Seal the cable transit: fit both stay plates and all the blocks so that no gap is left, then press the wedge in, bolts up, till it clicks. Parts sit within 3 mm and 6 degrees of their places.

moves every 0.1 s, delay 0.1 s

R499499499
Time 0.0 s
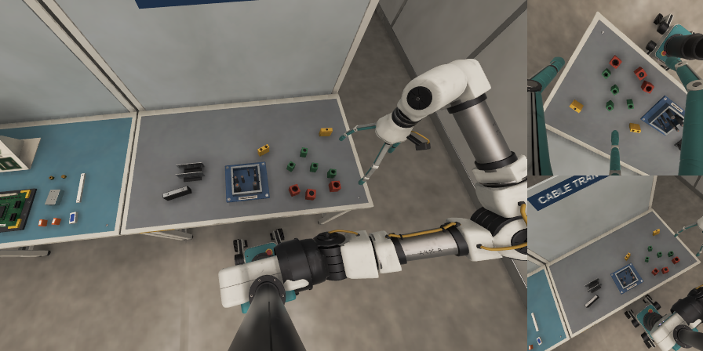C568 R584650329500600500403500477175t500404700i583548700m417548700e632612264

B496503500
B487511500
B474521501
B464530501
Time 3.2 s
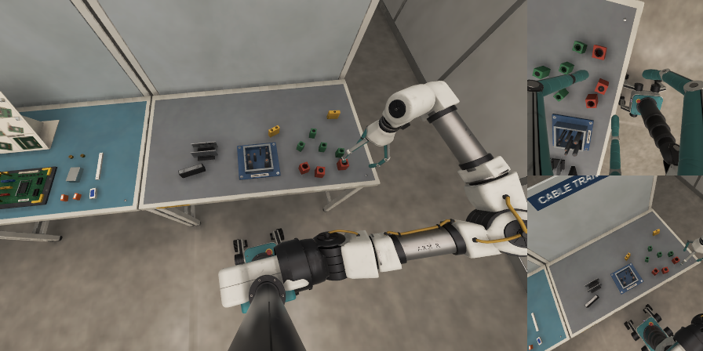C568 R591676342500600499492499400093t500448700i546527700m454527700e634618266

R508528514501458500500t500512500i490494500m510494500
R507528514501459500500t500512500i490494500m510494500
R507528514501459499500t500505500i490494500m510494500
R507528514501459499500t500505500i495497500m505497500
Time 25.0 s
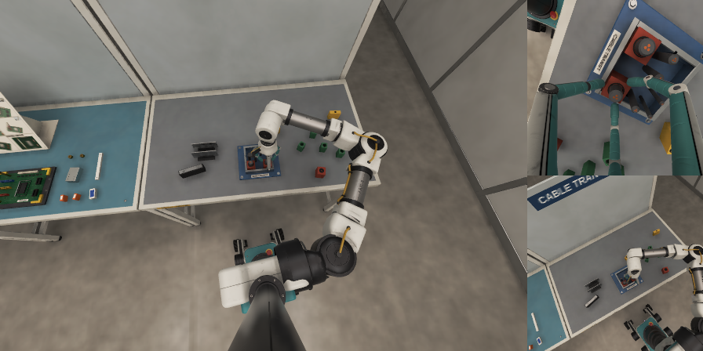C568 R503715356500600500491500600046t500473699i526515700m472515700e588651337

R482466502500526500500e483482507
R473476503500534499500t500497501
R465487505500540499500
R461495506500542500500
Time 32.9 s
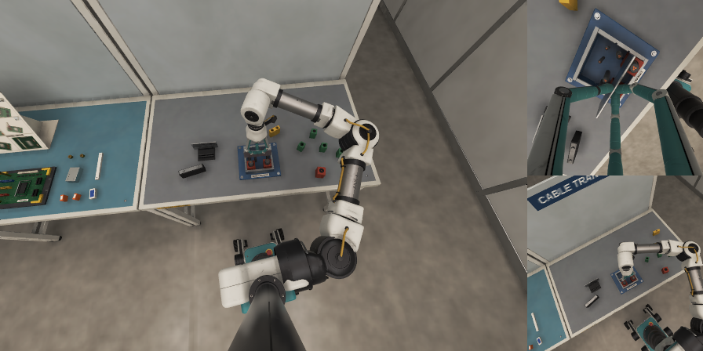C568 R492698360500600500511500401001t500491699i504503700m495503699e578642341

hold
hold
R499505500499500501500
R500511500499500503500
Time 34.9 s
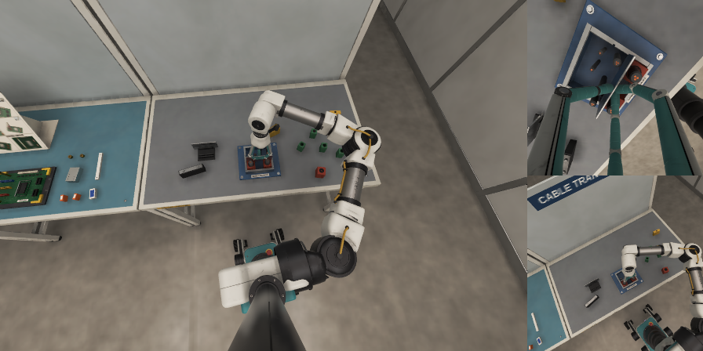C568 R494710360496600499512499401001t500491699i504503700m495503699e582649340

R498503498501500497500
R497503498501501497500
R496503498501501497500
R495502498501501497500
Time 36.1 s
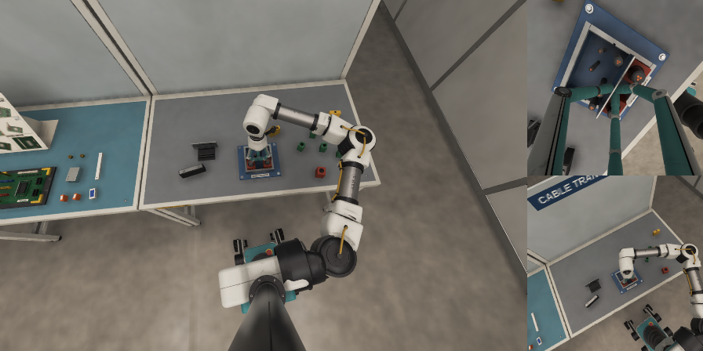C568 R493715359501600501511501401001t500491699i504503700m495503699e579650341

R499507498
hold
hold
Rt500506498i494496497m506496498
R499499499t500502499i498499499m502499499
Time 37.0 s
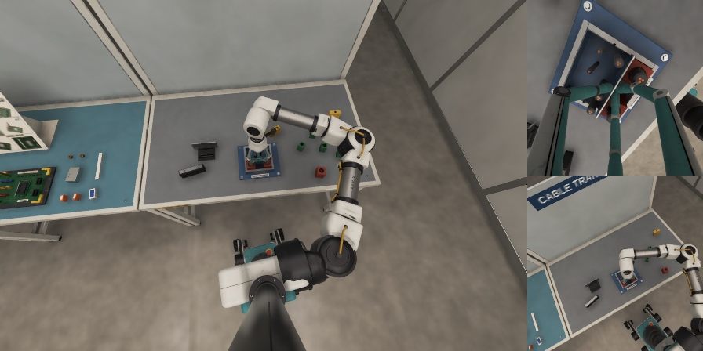C568 R492717359500600501511501401004t500489699i506504700m494504699e579651341

R499477498t500497500i503502500m497502500
R499476499t500499500i505502500m497502500
R499482499t500501500
R499490499t500501500m498500500
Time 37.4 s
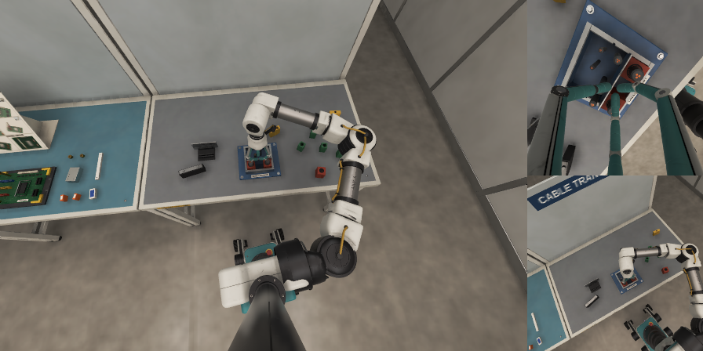C568 R492710359500600501511501401011t500486699i510506700m490506699e578648341

Rm499500500
hold
hold
R506492498500501500500t500494500i505503500m495503500
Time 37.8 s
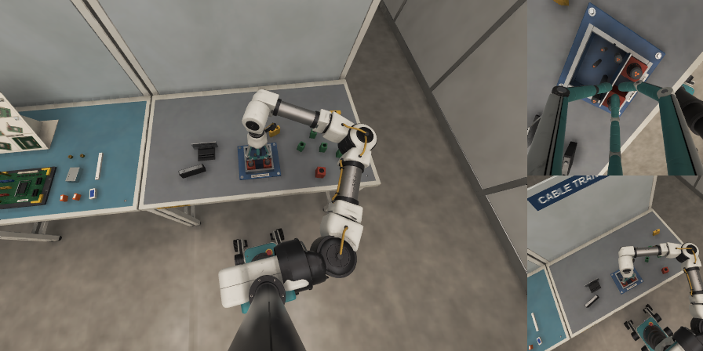C568 R492708359500600501511501401012t500487699i511507700m489506699e578647341

R514486496500502500500t500489500i510505500m490506500
R529485494500503500500t500485500i514508500m486508500e529492488
R544489491500504500500t500484500i515508500m485509500
R556494489500506500500
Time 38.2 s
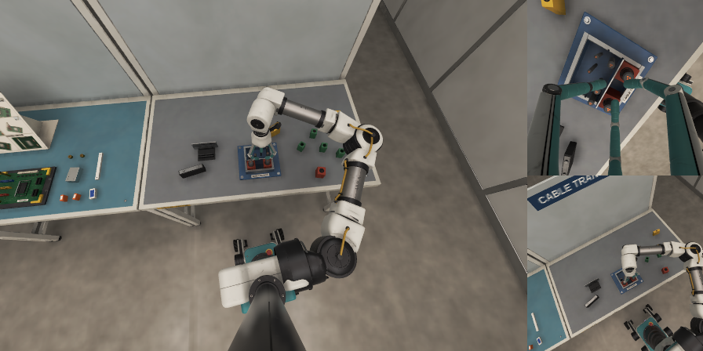C568 R501705358500600501508501400045t500471700i525514700m475514699e586645338

R562498488500506500500t500494500
R563499487500506499500
R563499487500506499500
R563498487499506499500
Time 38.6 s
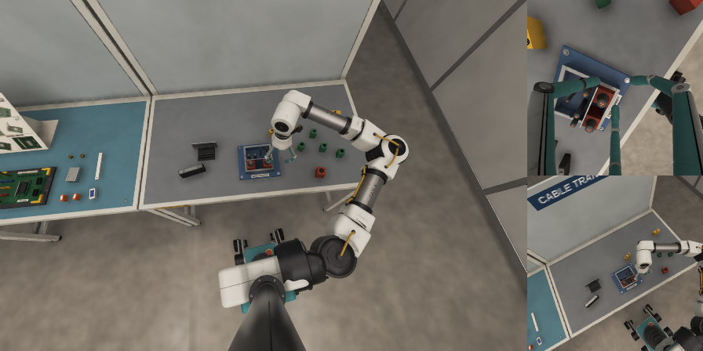C568 R521704354500600501501501400057t500465700i530517700m470518699e604646327

R564498488499506500500
R564499488499506500500
R564499487500506500500
R563501487500506499500
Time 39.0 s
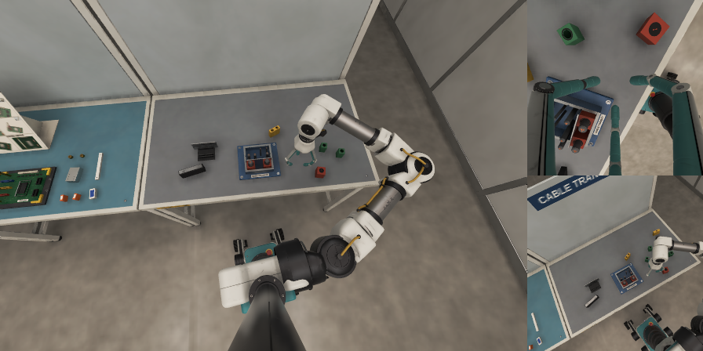C568 R543704351500600501493501400057t500465700i530517700m470518699e621648311

R561505487500506499500
R555514489499506499500
R547521491499505500500
R534524493500504500500
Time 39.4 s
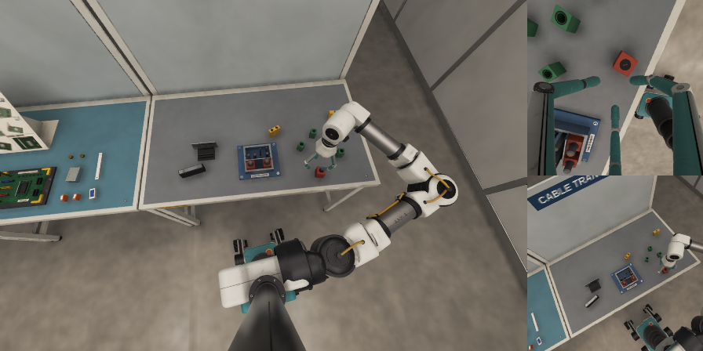C568 R562708347500600500487500401057t500465700i530517700m470518699e631650294

R522522495
R511515496500501499500
R504507498
hold
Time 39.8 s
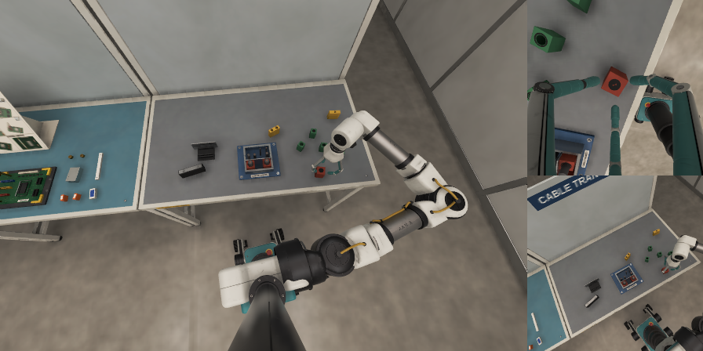C568 R568715346500600500485500401057t500465700i530517700m470518699e634651288

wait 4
R498498499
hold
hold
hold
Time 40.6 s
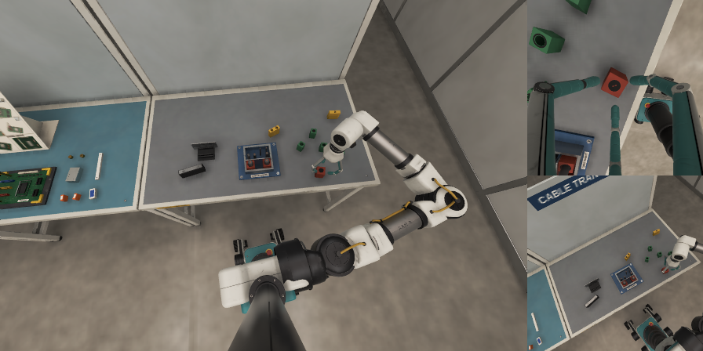C568 R568715346500600500485500401057t500465700i530517700m470518699e634651289

R499505500500499500500
R499511501500498500500
R500516501
R500516500
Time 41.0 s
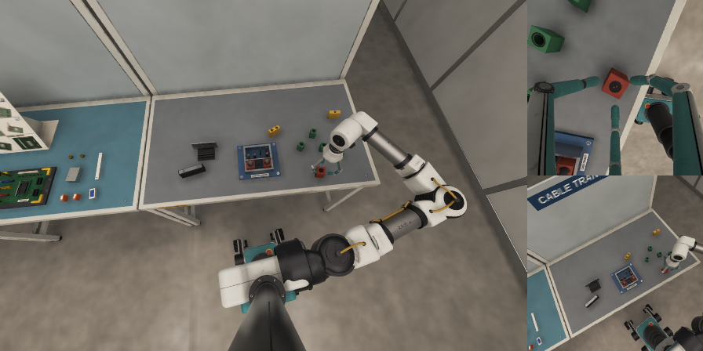C568 R568718347500600500486500401057t500465700i530517700m470518699e634651289

R500513499
R499509499
hold
hold
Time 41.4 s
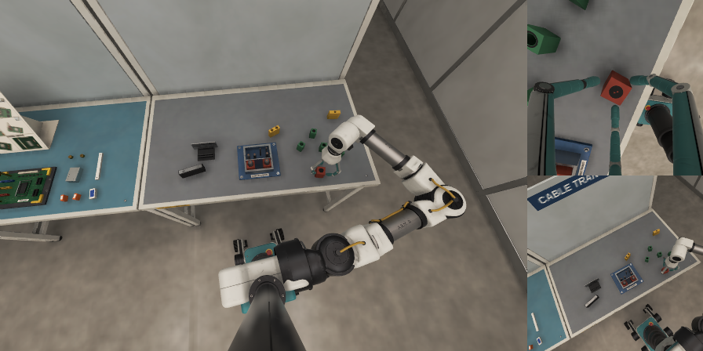C568 R568722347500600500486500401057t500465700i530517700m470518699e634652288

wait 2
Rt500506500i494497500m505497500
Rt500511500i489494500m509494500
Rt500512500i489494500m510494500
Rt500501500i497499499m502499500
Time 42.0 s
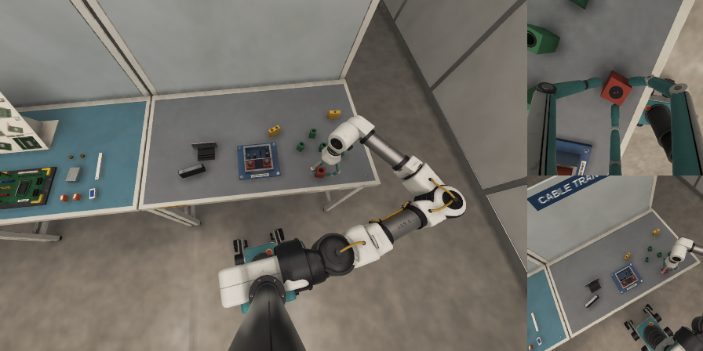C568 R568722347500600500486500401043t500473700i525514700m475514700e634652288

Rt500501499i493497497m506497498
Rt500502498i491496496m508496497
R499498499t500507498i489494497m511495497
R499497499
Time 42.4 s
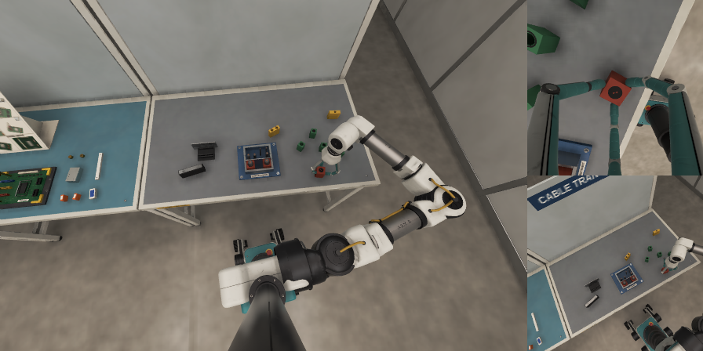C568 R568722347500600500486500401040t500475699i524512699m475512699e634652288

R499493499i489496498
R499489499
R499481499t500503500m511496498
R499471498500499500500
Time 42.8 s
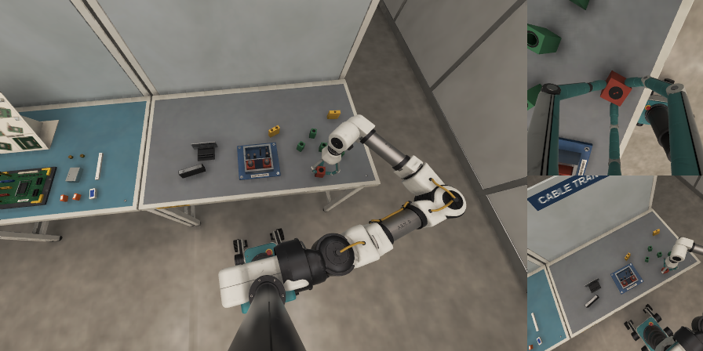C568 R568720347500600500486500401038t500477698i523511699m475512699e634651289

R497460499
R493451499500498500500t500504499i489497497m511497497
R481450501500497500500e492490519
R465456502500495500500e484488532
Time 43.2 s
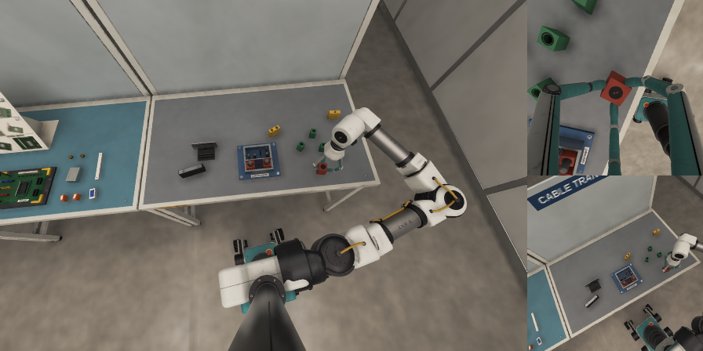C568 R567707347500600500488500401038t500477699i523511699m475512699e632650292

R450468504500494500500t500503499i488498497
R440481505500494499500
R435491506500494500500
R433496506500495500500
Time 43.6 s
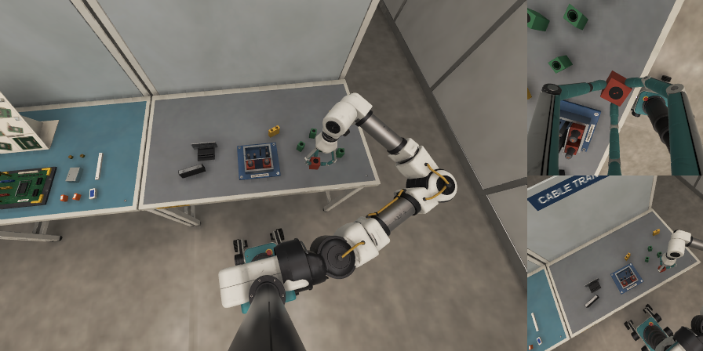C568 R551697349500600500494500400038t500477699i523512699m475513699e623646308

R433498506500495500500
R433499506500495500500
R433499505500494500500m512497497e454494541
R433499505500494501500
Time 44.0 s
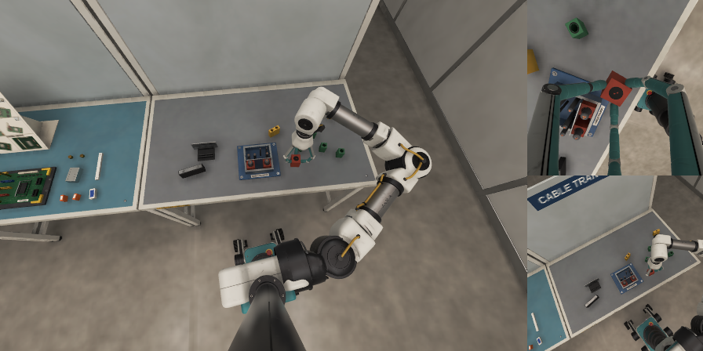C568 R529697351501600500500500400038t500477699i523512699m475513699e607644325

R434498505501494501500
R436499505501495501500
R442501505501495500500m512498497
R450503504500496500500
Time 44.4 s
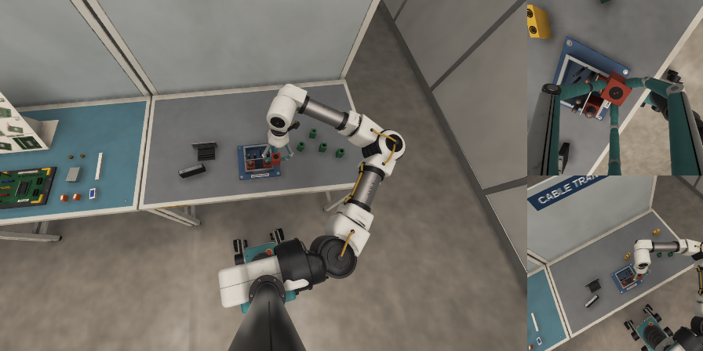C568 R507697354500600500507500400038t500477699i523512699m475513699e589643336

R460505503
R471506502500498501500i488498497
R481506501t500502500m512497498
R490503500
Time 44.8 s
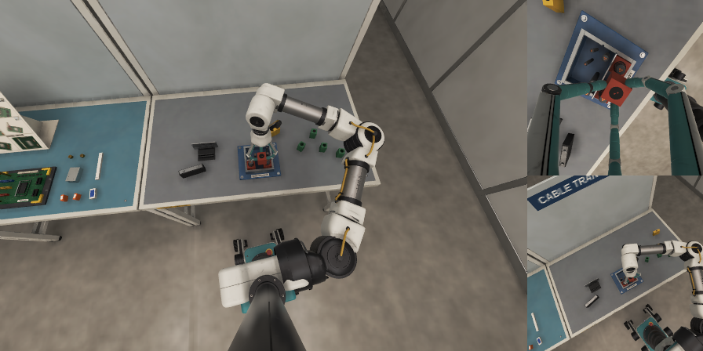C568 R495699355501600499511499401038t500478698i523512699m475513699e580643341

hold
hold
R499498498501500500500
hold
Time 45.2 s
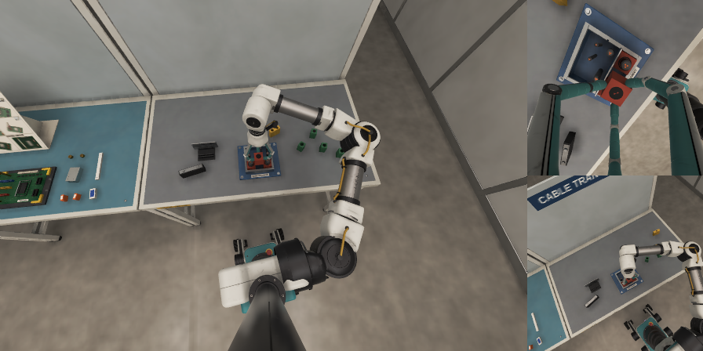C568 R493700355500600500511500401038t500478699i523513699m475513700e579644341

hold
R502504498500500505500t500501499
R505509499499500509500
R507513499499500510500
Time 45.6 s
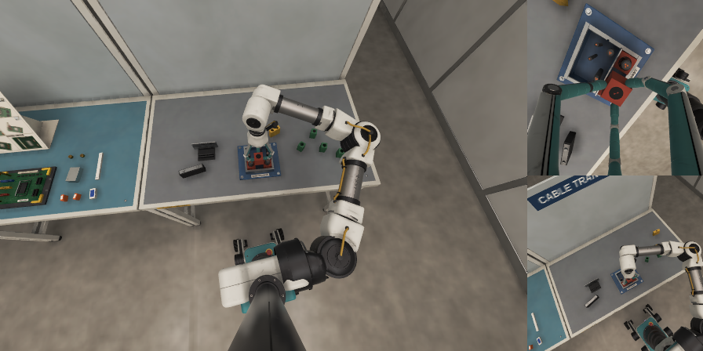C568 R493701355498600500511500401038t500477699i523513699m475513700e583645340

R506512499499500509500
R502511499t500501500m512498497
R500509499
R498507499
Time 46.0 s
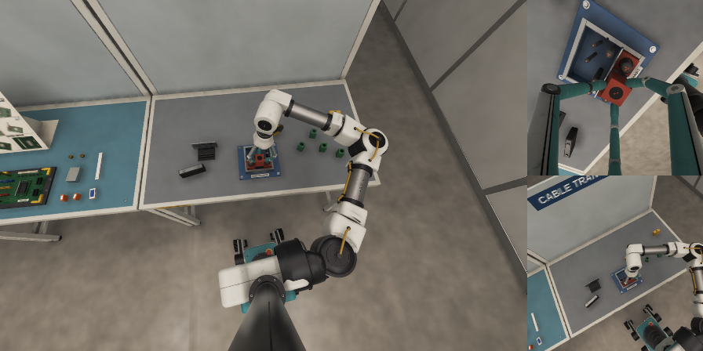C568 R494705355488599499511500401039t500477698i523513699m475513700e588650337

R499505499
R499504499
R500502499
R501500500m513498497
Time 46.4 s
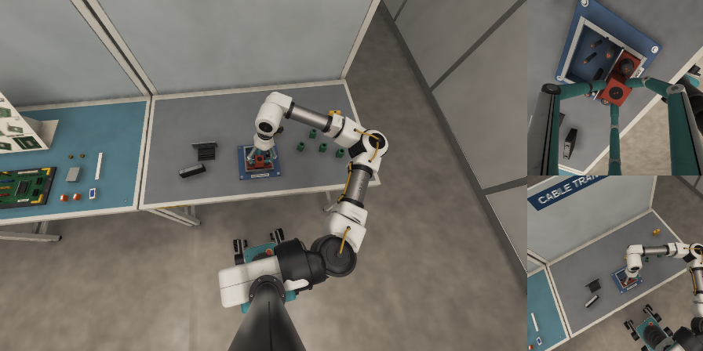C568 R494707355488599499511500401039t500477698i523513699m475513700e588650337

R502499500
R502499499500500499500
hold
R499500498500500497500
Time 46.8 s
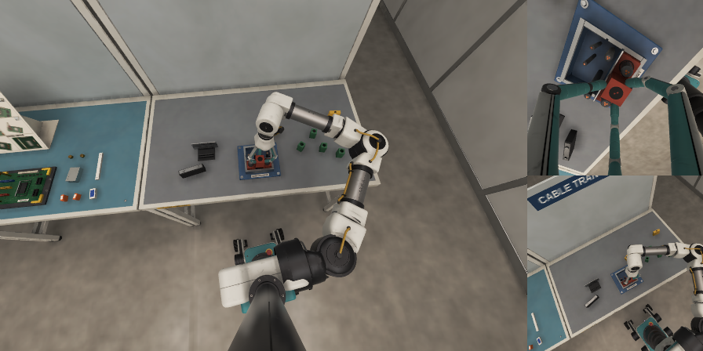C568 R495708356488599499511500401039t500477698i523513699m475513700e588650337

R497501499500500496500
R496502499501500495500
R494502498501500494500
R494503498501500494500
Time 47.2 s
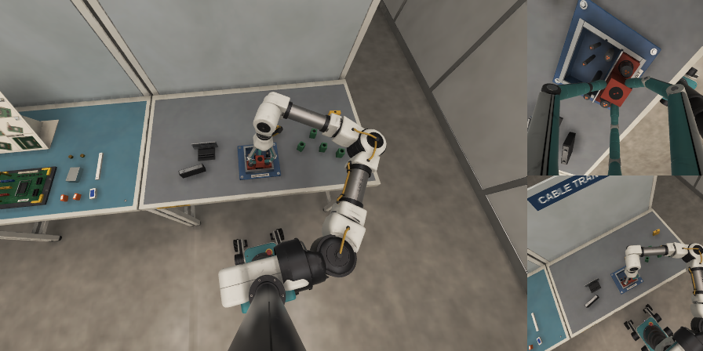C568 R494708356492600499511500401039t500477698i523513699m475514700e585650339

R494504498501500493500
R495507499
R497509499
R498510499e500502500
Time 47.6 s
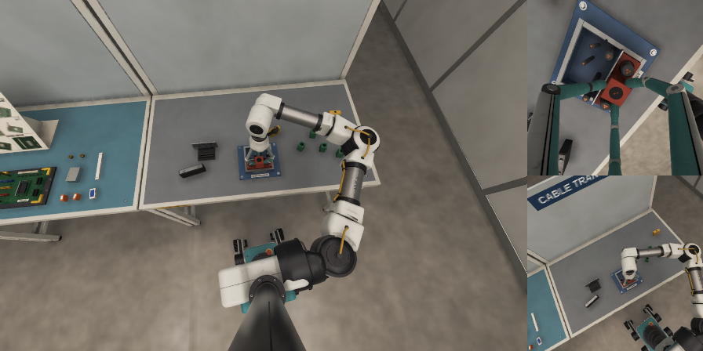C568 R493710356499600500511500401039t500477698i523513699m475514700e580649341

R499510499
R499508499
R499507499
hold
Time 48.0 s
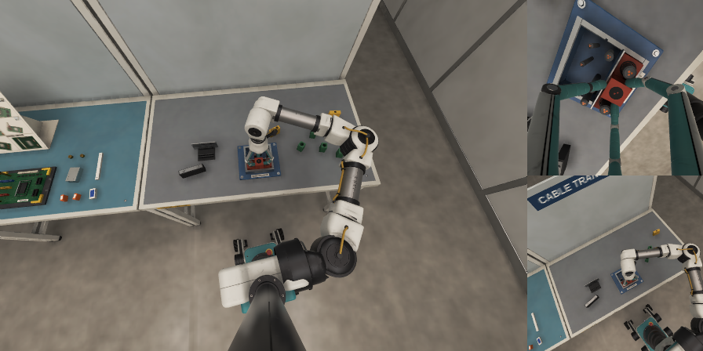C568 R493714356499600500511500401039t500477698i523513699m475514700e581650341

hold
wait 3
Ri491498498m510498498
R499498498t500501500i497499499m503499499
R499497498t500499500i501500500m499500500
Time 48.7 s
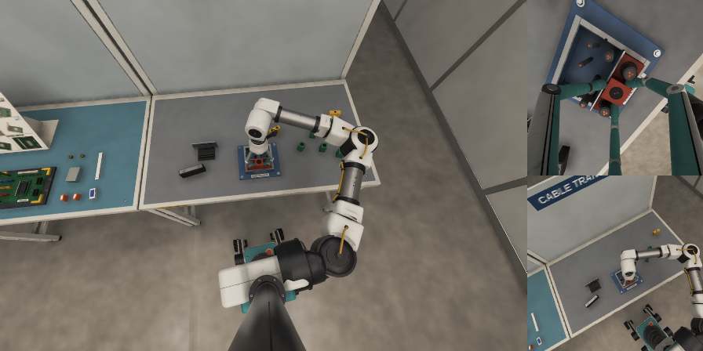C568 R493715356499600500511500401039t500477698i523513699m475514700e581650341

R499495499t500498500i501501500m499501500
R499488499t500497500i501501500m499501500
R502481500500501500500t500497500i502501500m498502500
R512474505500506500500t500496500i504502500m497502500
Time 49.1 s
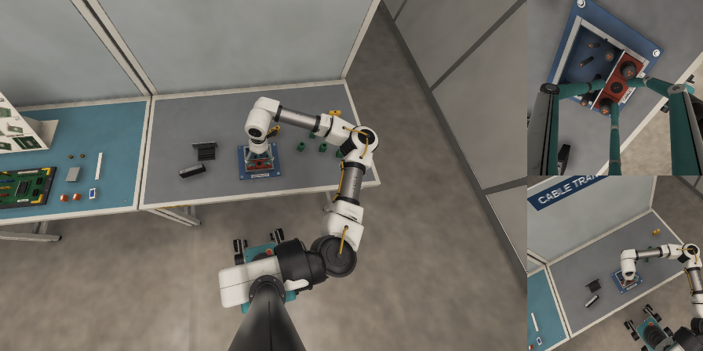C568 R493712356499600500511500401044t500474699i525514700m473515700e581649340

R525471511500512500500t500495500m499501500
R540478519500517500500t500496501
R551487524500520499500t500497501
R556495527500522499500
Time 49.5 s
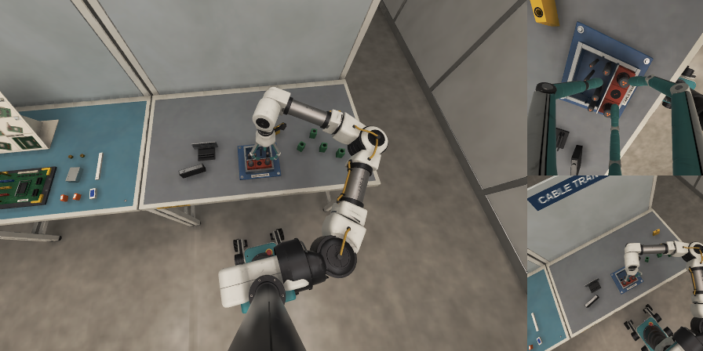C568 R505705361499600500494500400051t500469699i528516700m472516700e589646337

R558498528500522499500t500499500
R558499528500522500500
R558499528500522500500
R558501528500522499500e529500479
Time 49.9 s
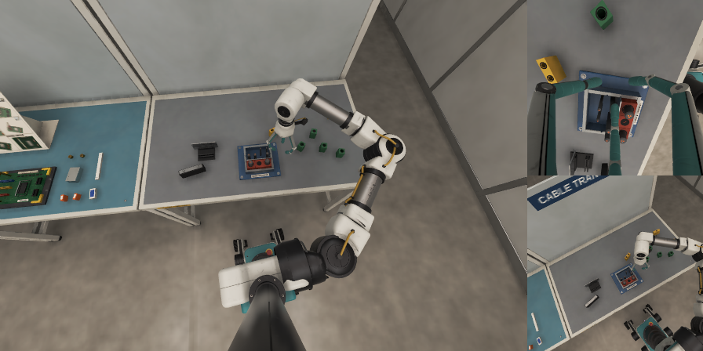C568 R524705371499600500469500405051t500468699i528516700m472516700e601647329

R557505528500522499500e526500480
R551513525500521499500
R543521520501519499500
R531525514501514499500
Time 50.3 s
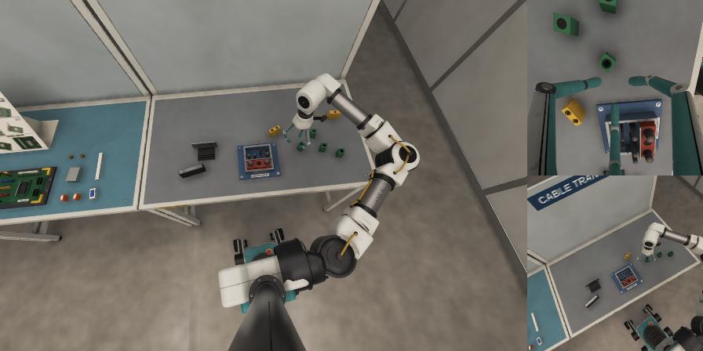C568 R542708380499600499446499416052t500468699i528516700m472516700e609648323

R520523509501509499500
R509515504
hold
R500500500
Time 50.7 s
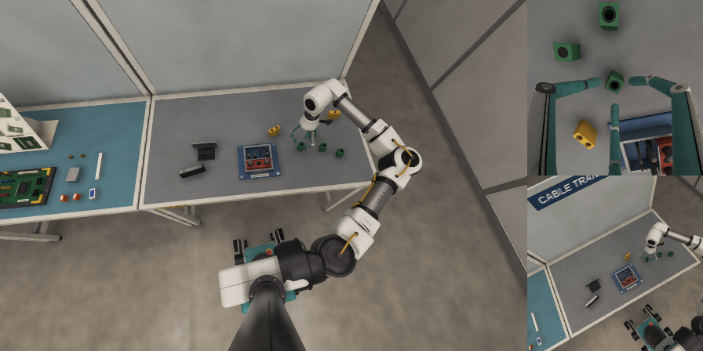C568 R547715383500600500440500420052t500468699i528516700m472516700e611650321

hold
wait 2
R499505499t500501500i499500500m502499500
R499511499t500508499i490495498m510495498
R499516499t500502500i498499500m502499500
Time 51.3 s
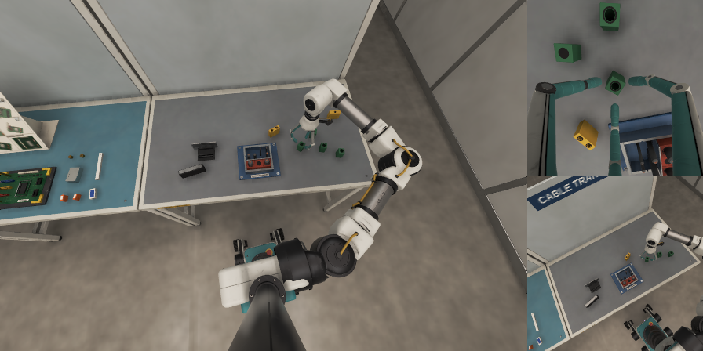C568 R547716383500600500440500420050t500469699i528516700m473515700e611651321

R499516499t500505499i493496499m507496499
R499512499t500499501i502501501m497501501
R499508499
hold
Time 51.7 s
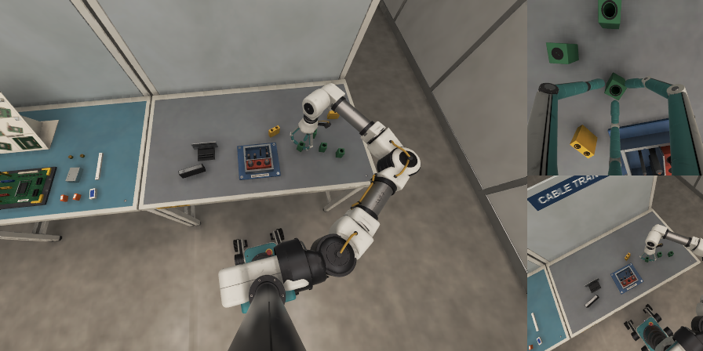C568 R547721383500600500440500420039t500473699i522513699m478512699e611653321

Rt500499500m499501500
hold
hold
Rt500507500i495497500m505497500
Rt500512500i490494500m510495500
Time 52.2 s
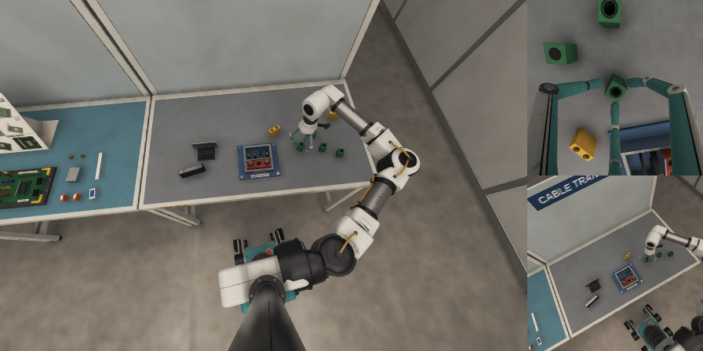C568 R547722383500600500440500420041t500473700i523513699m476513699e611653321

Rt500503499i496498499m504498499
Rt500505498i491495497m508495497
Rm509496497
Rt500506499i490495498m510495498
